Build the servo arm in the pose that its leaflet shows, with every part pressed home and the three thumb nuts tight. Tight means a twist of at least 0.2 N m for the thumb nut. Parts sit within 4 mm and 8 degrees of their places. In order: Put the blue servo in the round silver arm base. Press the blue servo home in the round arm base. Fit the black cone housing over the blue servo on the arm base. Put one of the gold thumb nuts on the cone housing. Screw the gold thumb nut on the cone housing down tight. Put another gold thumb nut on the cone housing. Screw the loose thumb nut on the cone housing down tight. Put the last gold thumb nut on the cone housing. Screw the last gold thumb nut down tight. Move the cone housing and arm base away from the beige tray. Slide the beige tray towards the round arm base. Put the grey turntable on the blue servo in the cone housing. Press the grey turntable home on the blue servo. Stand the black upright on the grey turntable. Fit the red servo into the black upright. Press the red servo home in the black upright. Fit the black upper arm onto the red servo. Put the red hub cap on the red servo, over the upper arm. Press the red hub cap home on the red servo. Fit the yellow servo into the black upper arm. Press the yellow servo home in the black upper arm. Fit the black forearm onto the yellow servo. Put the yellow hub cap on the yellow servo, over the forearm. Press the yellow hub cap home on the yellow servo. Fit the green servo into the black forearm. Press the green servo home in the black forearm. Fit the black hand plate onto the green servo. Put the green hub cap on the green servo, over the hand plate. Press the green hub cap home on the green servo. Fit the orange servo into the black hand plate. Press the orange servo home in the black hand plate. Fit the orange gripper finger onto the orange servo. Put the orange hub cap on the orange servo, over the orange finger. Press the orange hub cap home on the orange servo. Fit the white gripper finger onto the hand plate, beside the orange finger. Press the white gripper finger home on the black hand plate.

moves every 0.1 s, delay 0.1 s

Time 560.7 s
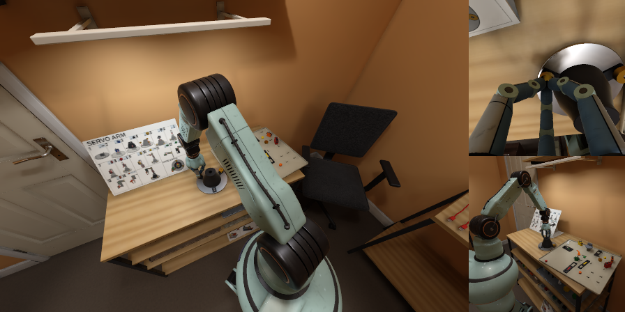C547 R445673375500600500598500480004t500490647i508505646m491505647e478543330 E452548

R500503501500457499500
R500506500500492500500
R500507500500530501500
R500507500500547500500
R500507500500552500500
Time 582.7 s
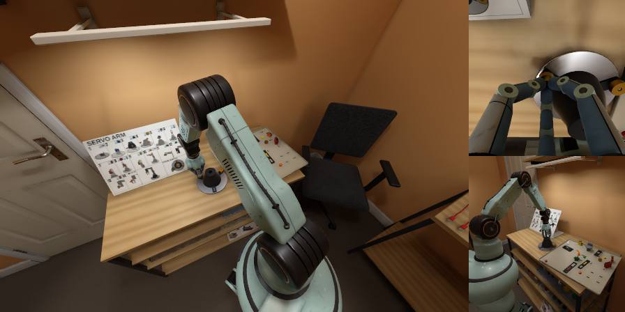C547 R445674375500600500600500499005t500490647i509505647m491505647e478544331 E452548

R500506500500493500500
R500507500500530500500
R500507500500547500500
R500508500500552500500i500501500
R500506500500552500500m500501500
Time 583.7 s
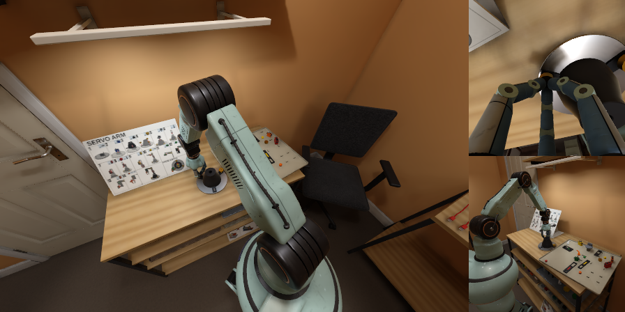C547 R445674375500600500592500461004t500490647i508505647m491505646e478544331 E452548

R500500500500450500500
R500503500500457500500
R500506500500492500500
R500507500500530500500
R500507500500548500500m500499500
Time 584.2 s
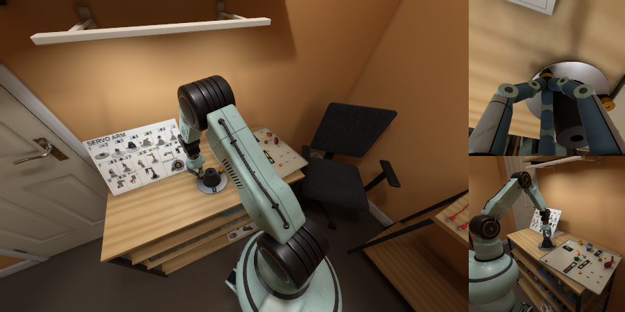C547 R445675375500600500599500512004t500490646i508505646m491506646e478545331 E452548

R500507500500551500500
R500506500499552500500
R501504500499545500500
R501501500500509500500i500500501m500499501
R500497500500472499500
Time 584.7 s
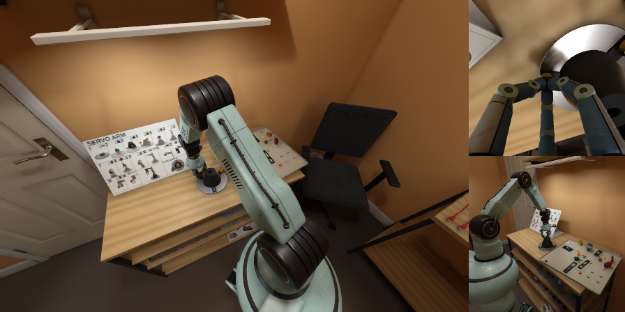C547 R445675375500600500577500436004t500490646i508505646m491505646e478545331 E452548

R500497500500454499500
R500498500500450500500
R500501500500449500500
R500503500500457500500i500500499
R500506500500492500500
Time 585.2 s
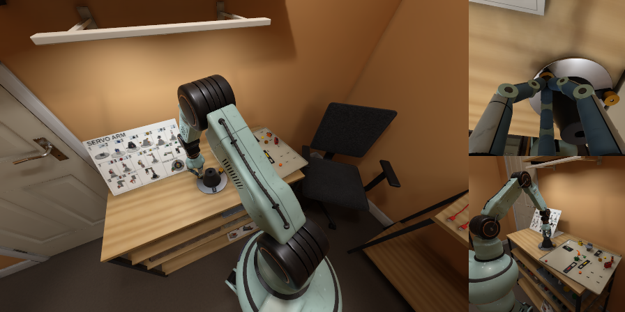C547 R445674375500600500599500516004t500490647i509505647m491505647e478544331 E452548

R500507500500530500500
R500507500500547500500
R500508501500551500500m499500500
R501506501500552500500m498500500
R501504500500545500500
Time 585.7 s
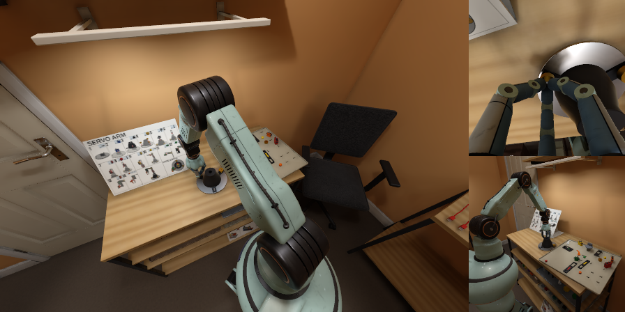C547 R444675375500600500590500457003t500490646i508505646m492505646e477545331 E452548

R501500500500509500500t500500501i501499501m498500501
R501497500500471499500
R500497500500453499500
R500498500500451500500m501500500
R500501500500450500500
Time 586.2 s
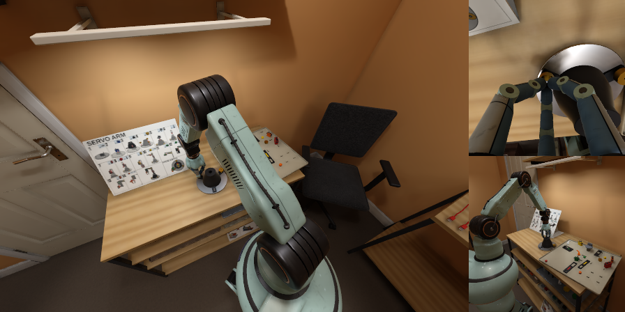C547 R445674375500600500598500480005t500490647i509505647m490505647e478544331 E452548

R500503500500457500500i499500500
R500506500500492500500
R500507500500530500500
R500508500499548500500t500499500
R501508500499551500500
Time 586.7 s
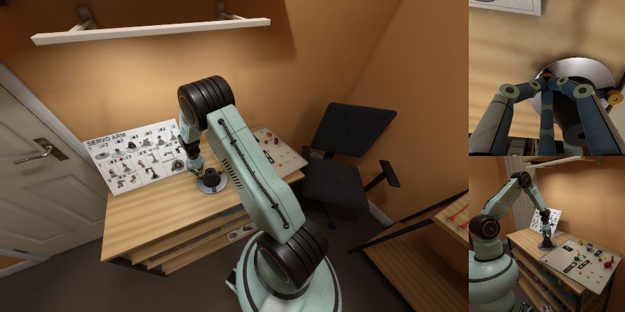C547 R444675375500600500600500494003t500491647i509505647m492505647e477545331 E452548

R501506500500552500500t500499500
R500504500500545500500i500501500
R500501500499509499500
R500498500499472499500i500502500
R500497500500454500500m499500500
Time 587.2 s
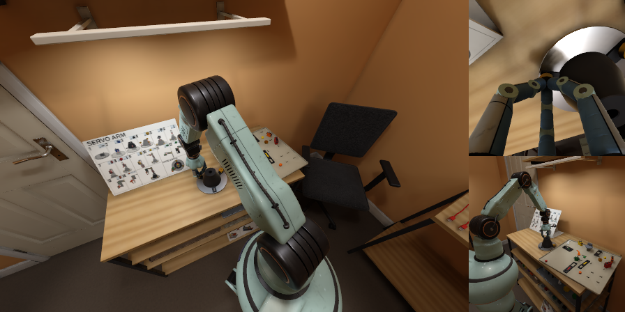C547 R445674375500600499584499446003t500490646i508505646m492505646e478545331 E452548

R500497499500451500500
R500500500500449500500
R500503500500456500500
R501506500500491500500
R500507500500530500500
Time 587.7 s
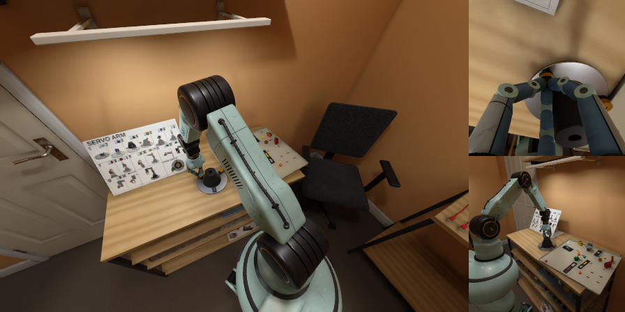C547 R445675375500600500597500524004t500490647i509505646m491505646e478544331 E452548

R500507500500548500500
R500507500500551500500i500499501m500500501
R501506500500552500500
R501504500500545500500
R500501500500509500500
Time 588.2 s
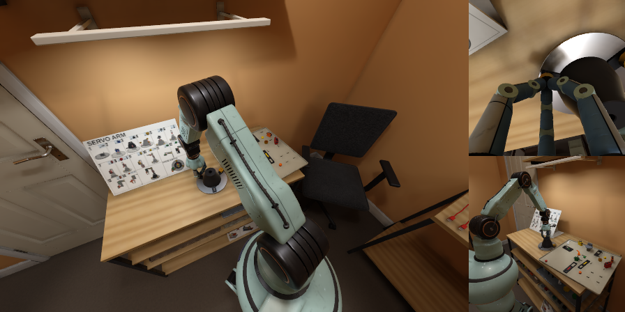C547 R445675375500600500581500442003t500490646i509504646m491504646e477545331 E452548

R500498500500471500500
R500497500500454500500i500501500
R500498501500450500500
R500502500500449499500
R500505500500452499500
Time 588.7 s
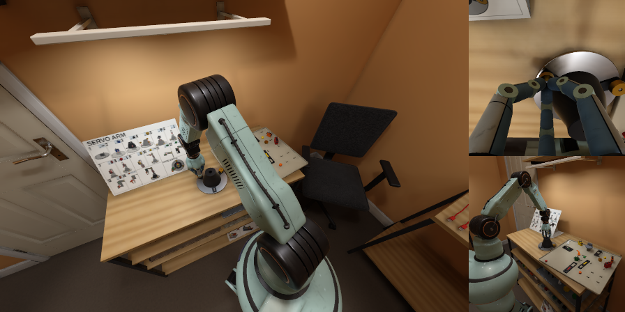C547 R445674375500600500600500499004t500490647i508505647m491505647e478544331 E452548

R500503500500471500500
Rm500501500
R500502501500499500500
Rt500501500
R500502500500504500500
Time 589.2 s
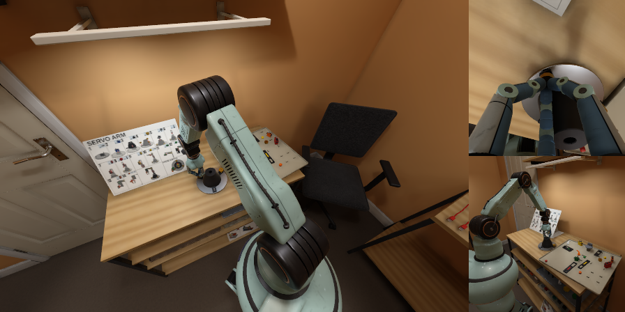C547 R445675375500600500594500534003t500490646i508505646m491504646e477545331 E452548

R500504500500522500500m500502500
R500506500500541500500m500502500
R500507500500550500500
R501507500500552500500t500499501
R501506500500552500500i501501501m500501501
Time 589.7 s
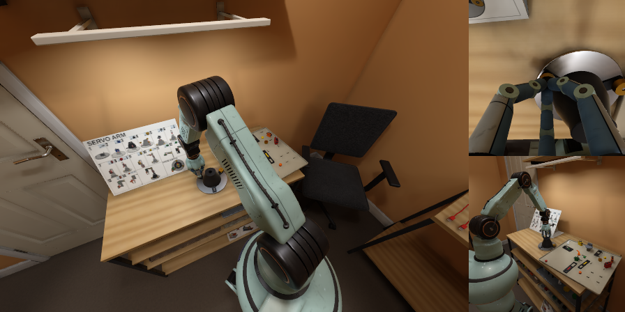C547 R444675375500600500597500475003t500491646i508505646m491505646e477545331 E452548

R501504500499545500500
R501500500499510500500t500498501
R501497500500472499500
R501497500500454499500
R500498500500450500500m500499500
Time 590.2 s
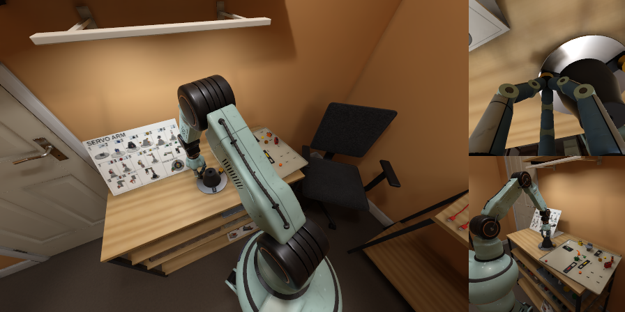C547 R445674375500600500592500461005t500490647i509505647m492506647e478544331 E452548

R500501500500449500500t500501500
R500503500500457500500i500499500
R500506500500492500500
R500507500500530500500
R500507500500548500500t500499500
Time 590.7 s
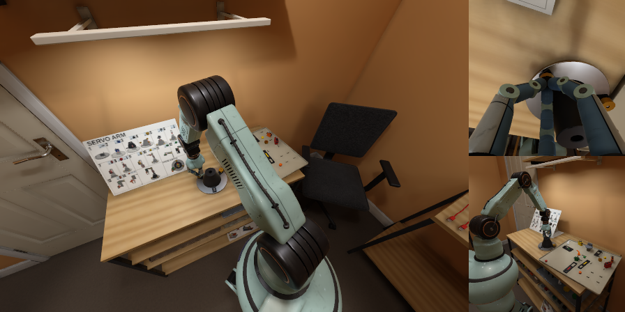C547 R445675375500600500599500512004t500491647i509505647m492505647e477545331 E452548

R500508500500551500500
R500506500500552500500t500499500i499500500
R500504500499544500500
R500501500499510500500
R500498500500472500500
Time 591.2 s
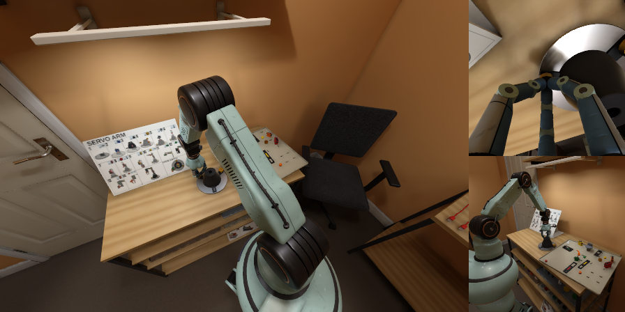C547 R445675375500600499577499436004t500490646i509505647m491505647e477545331 E452548

R500497500500454500500
R500497500500450500500
R500500500500449500500
R500503500500457500500
R500506500500492500500
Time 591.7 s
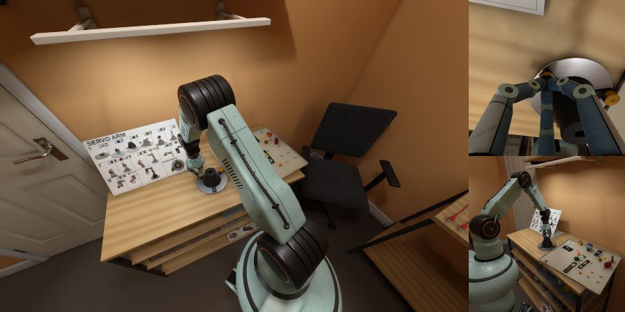C547 R445674375500600499599500516004t500490647i508505647m491505647e478544331 E452548

R500507500500530500500
R500507500500547500500i501500500
R500507500500552500500
R501506500500553500500m499500500
R501504500500545500500i500501500
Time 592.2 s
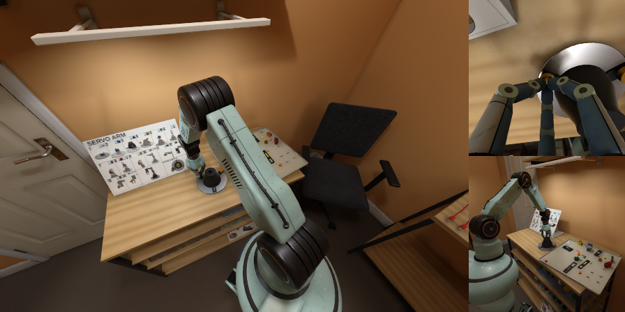C547 R444675375500600500591500458003t500490646i509504646m492505646e477545331 E452548

R501500500500510500500i500501501
R501497500500471499500
R500496500500454499500
R499498500500451500500
R500501500500449500500
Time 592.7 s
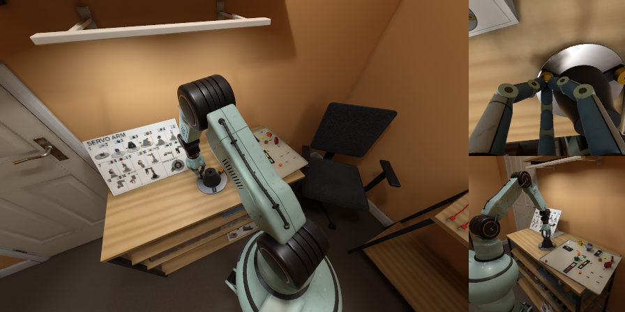C547 R445674375500600500598500480004t500489647i509505647m491505646e478544331 E452548

R501503500500457500500
R500506500500492500500
R500507500500530500500
R500507499499548500500i501500500
R500507499499552500500
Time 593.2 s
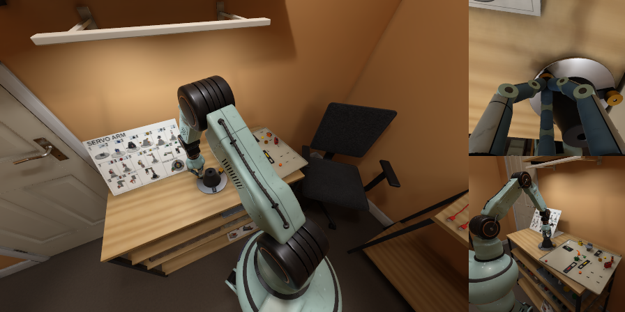C547 R444675375500600500600500494003t500490646i508505646m491505646e477545331 E452548

R500506499499551500500
R500504499500544500500
R500500499500510499500m499500501
R500497500499471499500
R500496500500454500500
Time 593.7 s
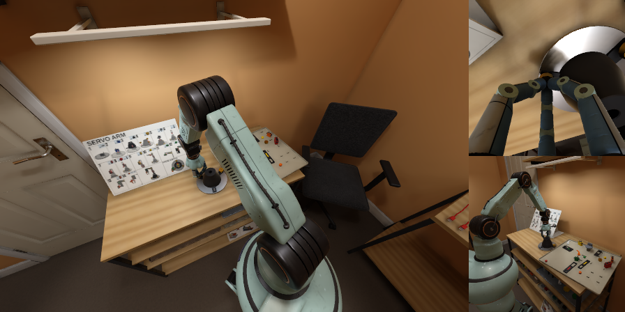C547 R445675375501600500584499446004t500490647i509505646m491505647e478545331 E452548

R500498500500450500500
R500501500500449500500
R500503500500457500500
R501506500500492500500
R500507500500530500500
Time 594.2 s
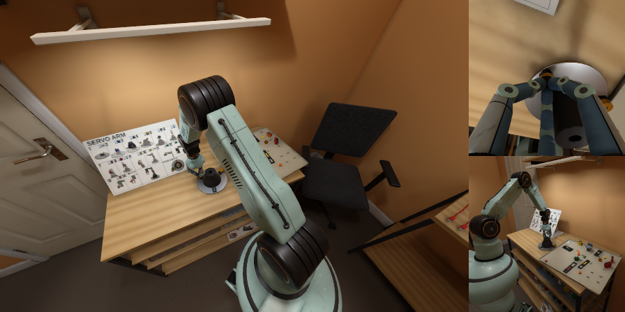C547 R445675375500600500597500524005t500490647i509505647m491505647e478544331 E452548

R500507500500547500500
R500507500500551500500i499500500
R500506500500553500500m500499500
R500504500499545500500
R501501500499510500500
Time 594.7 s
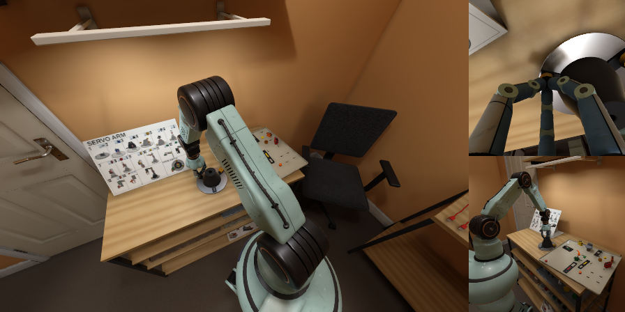C547 R444675375500600500581500442004t500490646i509505646m491505646e477545331 E452548

R501497500500471500500
R500496500500453500500
R499498500500450500500
R500501500500450500500
R500503500500456500500
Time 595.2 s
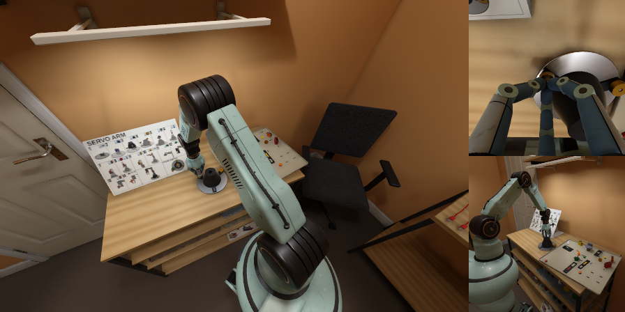C547 R445674375500600499600500499004t500489647i508505646m491505646e478544331 E452548

R500506500500492500500
R500507500500531500500
R501507500500548500500
R501507500500551500500
R501506500500552500500m500500501
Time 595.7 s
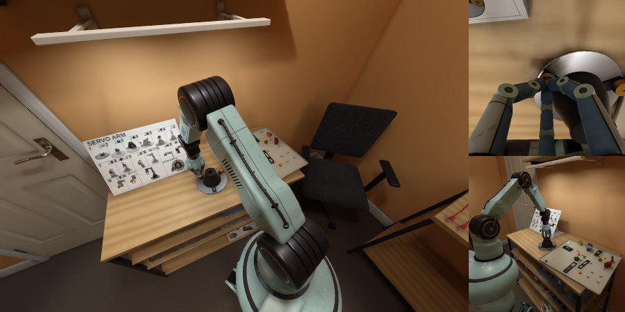C547 R444675375500600500597500476003t500490646i508505646m492505646e477545332 E452548

R501504500499545499500i500501501
R500500500499509499500m499500501
R500497500500471500500
R500496500500454500500i501502501
R500498500500451500500i501500500
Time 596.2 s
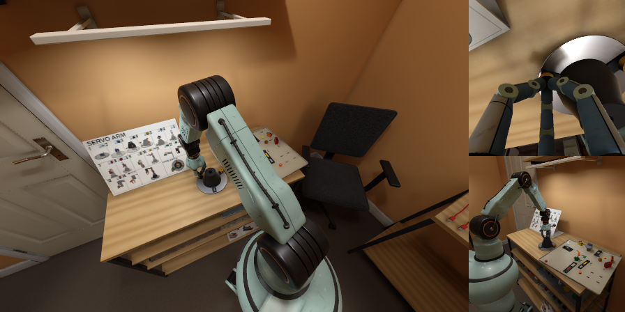C547 R445674375500600499592500462004t500490647i508505647m492505647e478545331 E452548

R500502500500450500500
R500505500500453500500
R500504500500471500500
R500502500500490500500
Rm500501500
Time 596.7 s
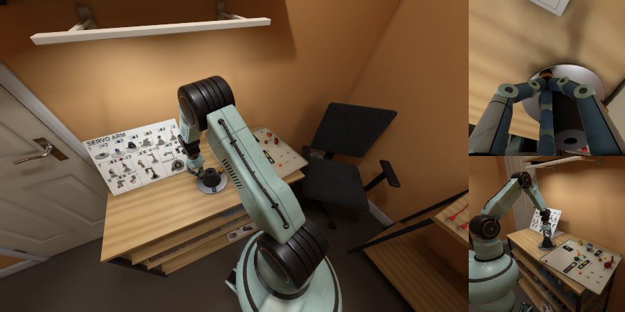C547 R445675375500600499594500533004t500490647i508505647m491504647e477545331 E452548

Ri500499500
R500502500500504500500
R500504500500522500500
R500506500500541500500m500501500
R500507500500549500500
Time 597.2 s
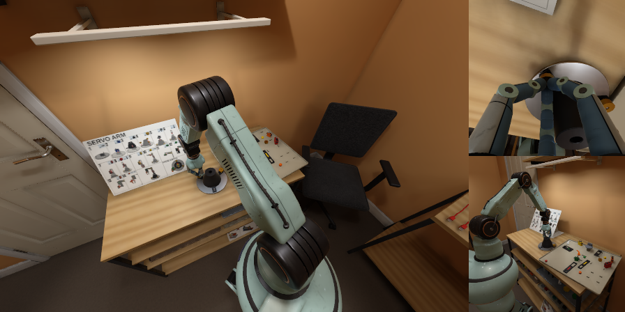C547 R444675375500600500599500512003t500491646i509504646m492505646e477545331 E452548

R500507500500551500500t500499501m498500501
R500505499500552500500i500502501
R500503499499546500500i500504501
R500500499499509500500m496498501
R500497500500471499500t500498501i499504501
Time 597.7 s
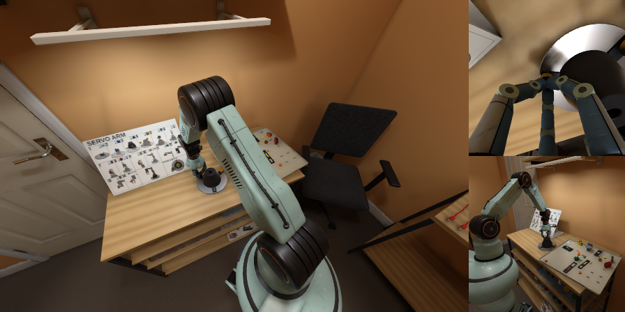C547 R445675375500600499576500436002t500491646i509503646m493506646e477545331 E452548

R500496500500454499500
R500498500500450500500i500499500m501500500
R501501500500449500500t500501500i500499500
R501503500500456500500t500501500
R500506500500492500500
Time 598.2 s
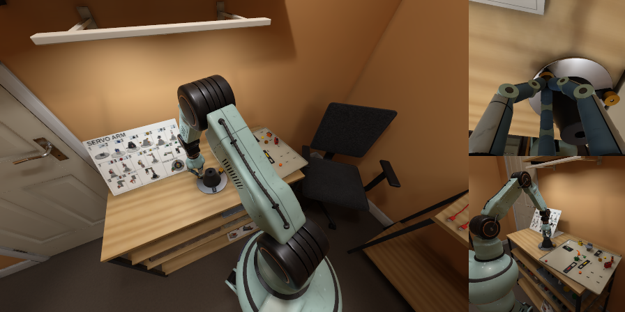C547 R445674375500600500599500516004t500490647i509505647m491505647e478544331 E452548

R500507500500530500500
R500507500500548500500t500499500
R500507500500551500500
R500506500500552500500
R500504499499545500500t500498501m498498501
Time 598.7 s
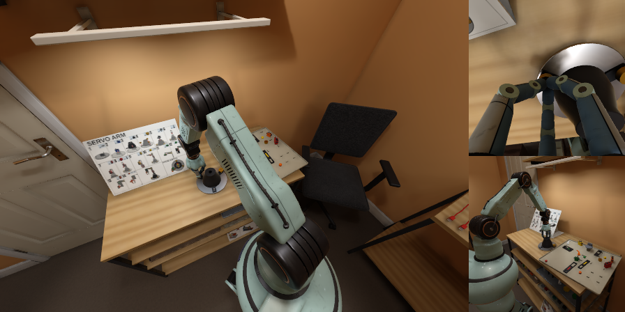C547 R445675375500600500590500457003t500491646i510502646m493507646e477545331 E452548

R500500499499509500500t500498501m498497501
R500497499500472500500i499505501m497498501
R500497500500454500500
R500498500500449500500i500501500m500501500
R500501500500450500500t500501500i500499500
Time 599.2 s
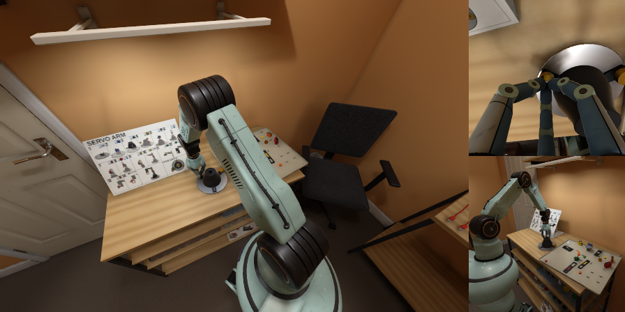C547 R445674375500600499598500480005t500489647i508506647m490504647e478544331 E452548

R500503500500457500500
R500506500500492500500
R500507500500530500500i500499500
R500507500500547500500t500499500
R500507500500552500500i500501500
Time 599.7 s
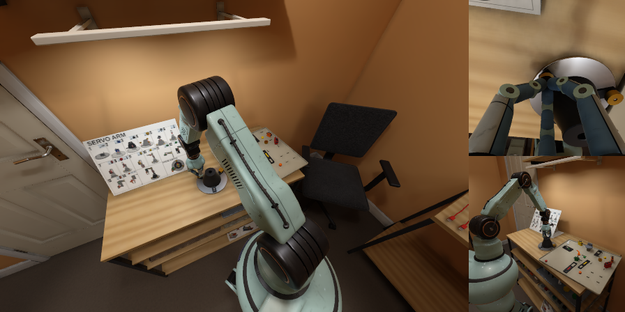C547 R445675375500600500600500494003t500491646i509504646m492506646e477545331 E452548

R500506500500552500500
R499504499500544500500m498497501
R499500500500509500500t500498501i499504501
R500497500499472500500i499504501
R500497500500454500500m497499501
